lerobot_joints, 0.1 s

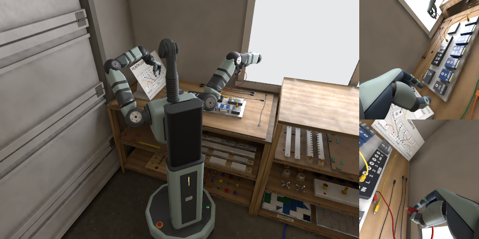R joints 159 39 -69 66 -65 -34 -31, 397 -628 238, 12 -9 -99, 97 20 11, 2, tips 13 29 105, 14 49 105, 5 38 53, -8 36 47. L joints 142 15 67 87 42 -35 -52, 484 -39 308, -1 0 -100, -54 84 0, 13, tips 13 -21 104, 13 -57 105, 5 -37 62, -9 -34 55. Torso joints 643. Base. Camera -982 333 996, 77 -27 -58, -35 -93 -3
{"right_j1.pos": 159.3, "right_j2.pos": 39.4, "right_j3.pos": -68.8, "right_j4.pos": 66.2, "right_j5.pos": -64.9, "right_j6.pos": -33.8, "right_j7.pos": -30.8, "right_grip.pos": 2, "right_thumb_x.pos": 13.1, "right_thumb_y.pos": 29.0, "right_thumb_z.pos": 104.5, "right_index_x.pos": 13.5, "right_index_y.pos": 49.1, "right_index_z.pos": 105.2, "right_middle_x.pos": 5.4, "right_middle_y.pos": 38.1, "right_middle_z.pos": 52.9, "right_ring_x.pos": -8.3, "right_ring_y.pos": 35.6, "right_ring_z.pos": 47.4, "left_j1.pos": 142.1, "left_j2.pos": 15.4, "left_j3.pos": 67.2, "left_j4.pos": 87.4, "left_j5.pos": 41.8, "left_j6.pos": -35.4, "left_j7.pos": -52.1, "left_grip.pos": 16, "left_thumb_x.pos": 12.6, "left_thumb_y.pos": -21.5, "left_thumb_z.pos": 104.4, "left_index_x.pos": 12.9, "left_index_y.pos": -57.4, "left_index_z.pos": 105.3, "left_middle_x.pos": 5.3, "left_middle_y.pos": -36.7, "left_middle_z.pos": 62.3, "left_ring_x.pos": -8.6, "left_ring_y.pos": -33.5, "left_ring_z.pos": 55.2, "t1.pos": 642.9, "forward.pos": 0.0, "left.pos": 0.0, "turn_left.pos": 0.0}

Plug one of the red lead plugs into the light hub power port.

{"right_j1.pos": 159.6, "right_j2.pos": 42.6, "right_j3.pos": -67.3, "right_j4.pos": 62.3, "right_j5.pos": -69.1, "right_j6.pos": -37.2, "right_j7.pos": -34.9, "right_grip.pos": 0, "right_thumb_x.pos": 13.8, "right_thumb_y.pos": 36.6, "right_thumb_z.pos": 102.3, "right_index_x.pos": 14.7, "right_index_y.pos": 41.7, "right_index_z.pos": 103.3, "right_middle_x.pos": 5.4, "right_middle_y.pos": 37.6, "right_middle_z.pos": 53.0, "right_ring_x.pos": -8.3, "right_ring_y.pos": 34.9, "right_ring_z.pos": 48.1, "left_j1.pos": 142.1, "left_j2.pos": 15.4, "left_j3.pos": 67.2, "left_j4.pos": 87.4, "left_j5.pos": 41.8, "left_j6.pos": -35.4, "left_j7.pos": -52.1, "left_grip.pos": 17, "left_thumb_x.pos": 12.7, "left_thumb_y.pos": -20.7, "left_thumb_z.pos": 104.6, "left_index_x.pos": 12.9, "left_index_y.pos": -57.7, "left_index_z.pos": 105.3, "left_middle_x.pos": 5.2, "left_middle_y.pos": -36.7, "left_middle_z.pos": 62.4, "left_ring_x.pos": -8.6, "left_ring_y.pos": -33.5, "left_ring_z.pos": 55.3, "t1.pos": 642.9, "forward.pos": 0.0, "left.pos": 0.0, "turn_left.pos": 0.0}
